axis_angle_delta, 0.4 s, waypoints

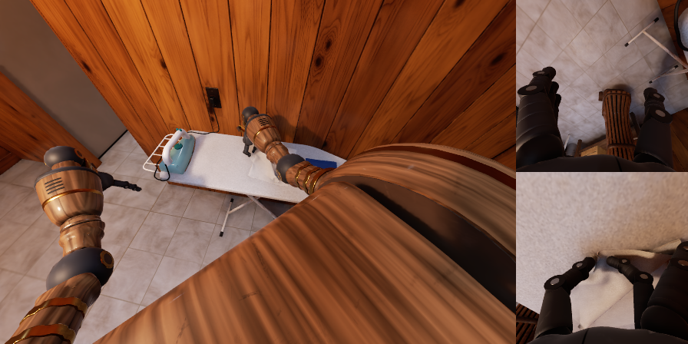R 670 -378 897, 1 0 -100, 31 -95 0, 17, tips 0 -20 145, 23 102 129, 0 14 147, -23 102 130. L 698 237 975, 0 0 -100, 0 -100 0, 126, tips 0 76 145, 23 -74 147, 0 -74 147, -23 -74 147. Camera 110 -41 1584, 50 -34 -80, -56 -83 0

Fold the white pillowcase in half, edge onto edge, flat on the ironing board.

right position: 0.1 -0.5 -0.3; rotation: -0.94 0.29 -0.18 0.2; gripper: 0.2; thumb: 0.0 0.8 0.0; index: 0.0 0.0 0.0; middle: 0.0 -0.8 0.0; ring: 0.0 0.0 0.0
left position: 0.1 -0.1 0.0; rotation: 0.59 0.81 0.03 0.1
